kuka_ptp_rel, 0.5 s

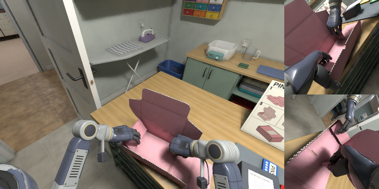R joints 11 10 -22 109 31 -87 -64, 430 -63 898, 29 -6 -96, 21 98 0, 0, tips 15 38 123, 21 50 125, 4 51 123, -13 52 122, -29 51 110. L joints 81 14 -74 114 48 -87 -46, 404 160 909, 9 -9 -99, -61 79 -13, 83, tips 15 2 124, 21 -96 125, 5 -96 125, -12 -96 121, -28 -97 106. Torso joints 618. Base. Head 14 40. Camera 112 22 1489, 74 18 -65, 24 -97 0

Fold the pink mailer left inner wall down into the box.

R: PTP_REL {A1 0.00, A2 0.05, A3 0.01, A4 0.07, A5 0.03, A6 -0.10, A7 0.05}
L: PTP_REL {A1 -7.85, A2 0.84, A3 -3.22, A4 1.35, A5 -15.48, A6 5.07, A7 14.61}
